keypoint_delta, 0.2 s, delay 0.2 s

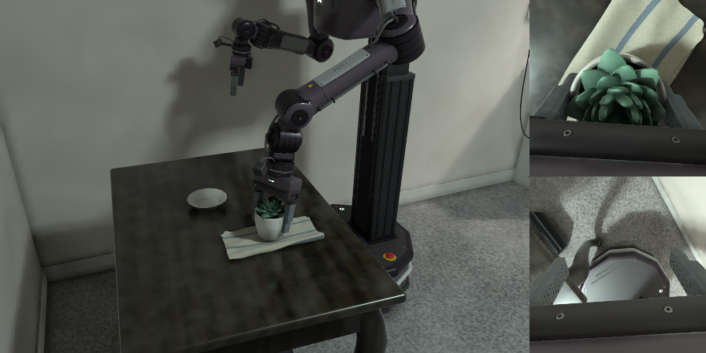R -106 505 1696, -14 99 3, 17 0 99, 110. L 6 633 999, -16 97 -20, -77 0 64, 81. Camera 680, -1 45 89, 100 1 0

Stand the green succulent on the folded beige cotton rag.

R500500500500500500500500500 L500508500477499518521499481
